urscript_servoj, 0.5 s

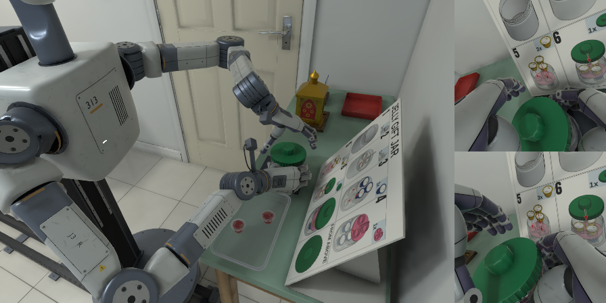R joints 45 21 -68 97 -163 33 -73, 569 124 48, 5 89 -46, 100 -5 0, 88, tips 15 -8 124, 22 96 125, 4 95 125, -12 90 122, -27 90 109. L joints 82 39 -86 111 46 -90 89, 567 143 97, 1 -1 -100, -95 -30 0, 96, tips 15 28 114, 21 -119 116, 4 -120 117, -13 -120 114, -28 -116 93. Torso joints 604. Base. Camera 567 -510 602, -22 76 -61, 97 22 -8
servoj([0.7873, 0.3740, -1.1790, 1.6936, -2.8427, 0.5800, -1.2716]) # right
rq_move(22) # right
set_thumb([0.015, -0.008, 0.124]) # right
set_index([0.022, 0.096, 0.125]) # right
set_middle([0.004, 0.095, 0.125]) # right
set_ring([-0.012, 0.090, 0.122]) # right
set_little([-0.027, 0.090, 0.109]) # right
servoj([1.4281, 0.6851, -1.4984, 1.9447, 0.8111, -1.5763, 1.5550]) # left
rq_move(0) # left
set_thumb([0.015, 0.028, 0.114]) # left
set_index([0.021, -0.119, 0.116]) # left
set_middle([0.004, -0.120, 0.117]) # left
set_ring([-0.013, -0.120, 0.114]) # left
set_little([-0.028, -0.116, 0.093]) # left
set_torso([0.604])
set_base([0.000, 0.000, 0.0000])

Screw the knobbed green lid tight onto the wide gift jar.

servoj([0.7849, 0.3734, -1.1777, 1.6935, -2.8474, 0.5781, -1.2714]) # right
rq_move(62) # right
set_thumb([0.016, 0.027, 0.127]) # right
set_index([0.021, 0.072, 0.126]) # right
set_middle([0.004, 0.083, 0.124]) # right
set_ring([-0.013, 0.087, 0.122]) # right
set_little([-0.027, 0.091, 0.108]) # right
servoj([1.4070, 0.6849, -1.5075, 1.9391, 0.7870, -1.5602, 1.5615]) # left
set_thumb([0.015, 0.024, 0.116]) # left
set_base([0.000, 0.000, 0.0002])
